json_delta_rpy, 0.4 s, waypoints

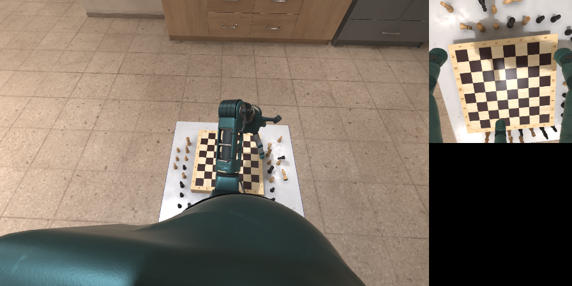R 532 25 607, 3 -22 -98, -94 33 -10, 148, tips 0 -84 153, 74 42 152, -74 42 152. Camera 94 23 1264, 48 17 -86, 34 -94 0

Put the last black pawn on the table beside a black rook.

{"arm": {"position": {"x": 23.3, "y": -57.8, "z": 12.9}, "rotation": {"roll": -2.8, "pitch": -0.9, "yaw": -1.6}, "thumb": {"thumb_x": 0.0, "thumb_y": 0.6, "thumb_z": 0.0}, "index": {"index_x": -0.2, "index_y": 0.2, "index_z": 0.1}, "middle": {"middle_x": 0.2, "middle_y": 0.2, "middle_z": 0.1}}}
